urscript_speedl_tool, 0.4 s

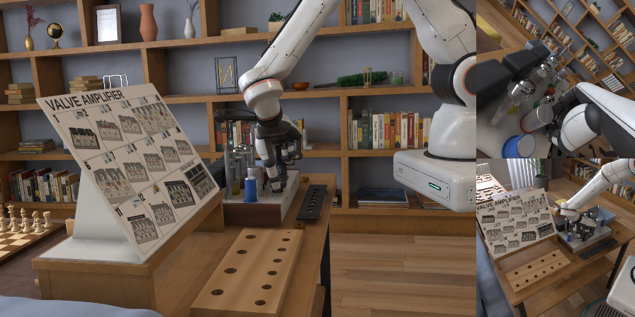R 82 313 1197, 10 99 -2, 22 0 98, 15, tips 20 47 176, 34 84 178, 8 83 177, -14 61 80, -31 60 72. Base. Camera 1178, -1 20 98, 100 6 0

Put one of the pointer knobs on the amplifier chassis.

speedl(in_tool([-0.003, 0.001, -0.015, 0.00, 0.00, 0.00]), a=5)
rq_move(253)
set_thumb([-0.005, -0.031, 0.011])
set_index([0.003, 0.018, 0.007])
set_middle([0.001, 0.015, 0.008])
set_ring([0.000, 0.000, 0.000])
set_little([0.000, 0.000, 0.000])
set_base([0.000, 0.000, 0.000])
